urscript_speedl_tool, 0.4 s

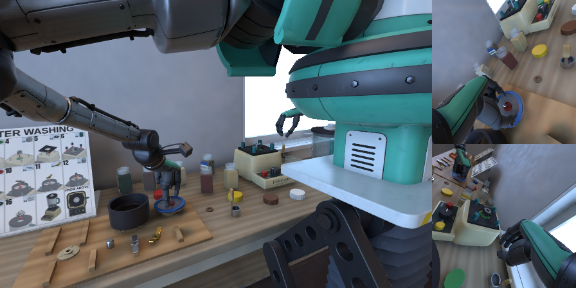R 305 193 942, -26 96 2, -96 -26 6, 10, tips 15 35 124, 21 59 125, 4 60 125, -12 60 122, -27 62 109. L -137 294 569, 0 100 0, -22 0 -98, 31, tips 15 -12 125, 15 -74 126, 7 -44 74, -10 -40 66, -22 -39 60. Base. Camera 343, -1 24 97, 100 3 0

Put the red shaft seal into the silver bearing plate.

speedl(in_tool([0.000, 0.000, 0.000, 0.00, 0.00, 0.00]), a=5) # right
rq_move(229) # right
set_thumb([0.000, 0.000, 0.000]) # right
set_index([0.000, 0.000, 0.000]) # right
set_middle([0.000, 0.000, 0.000]) # right
set_ring([0.000, 0.000, 0.000]) # right
set_little([0.000, 0.000, 0.000]) # right
speedl(in_tool([0.019, 0.001, 0.001, 0.00, -0.01, 0.16]), a=5) # left
rq_move(228) # left
set_thumb([0.000, -0.033, 0.000]) # left
set_index([0.001, 0.022, 0.000]) # left
set_middle([0.000, 0.000, 0.000]) # left
set_ring([0.000, 0.000, 0.000]) # left
set_little([0.000, 0.000, 0.000]) # left
set_base([0.000, 0.000, 0.000])
